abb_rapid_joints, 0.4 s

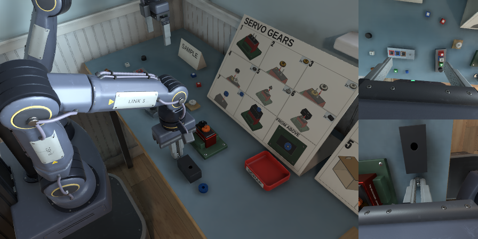R joints 9 4 5 114 -23 62 -84, 361 -289 22, 0 1 -100, -100 1 0, 9. L joints -32 39 -2 48 -16 103 27, 512 47 208, 0 0 -100, 0 -100 0, 110. Torso joints 285. Base. Camera 128 -775 662, 33 64 -69, 85 -53 -8
T_ROB_R: MoveAbsJ [9.2,4.4,4.7,113.8,-22.6,62.2,-83.5], vmax, fine, tool0;
T_ROB_R: g_MoveTo 8.9;
T_ROB_L: MoveAbsJ [-31.7,38.8,-2.5,47.8,-16.3,103.1,27.3], vmax, fine, tool0;
T_ROB_L: g_MoveTo 110.0;
Set_torso [284.7];
Set_base [0.0,0.0,0.0];

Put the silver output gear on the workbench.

T_ROB_R: MoveAbsJ [9.2,4.4,4.7,113.7,-22.6,62.3,-83.6], vmax, fine, tool0;
T_ROB_R: g_MoveTo 21.9;
